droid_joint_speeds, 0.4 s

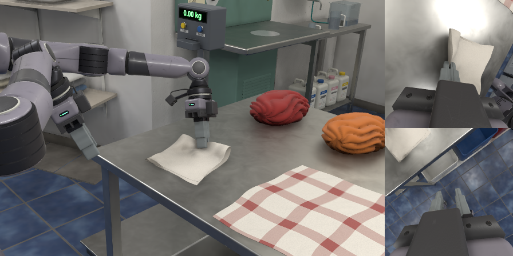R joints 94 5 -84 111 -109 93 -95, 368 52 1004, 40 14 -91, 34 -94 1, 30. L joints 77 36 -75 34 104 -81 -34, 604 352 881, 10 -43 -90, -48 -81 33, 3. Torso joints 368. Camera 589 -759 1403, -1 92 -39, 100 2 2

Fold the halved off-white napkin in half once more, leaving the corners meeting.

[0.00, 0.00, 0.00, 0.01, 0.00, 0.00, 0.00, 0.25, 0.00, 0.01, 0.00, 0.02, 0.00, 0.00, 0.01, 0.68, 0.000]
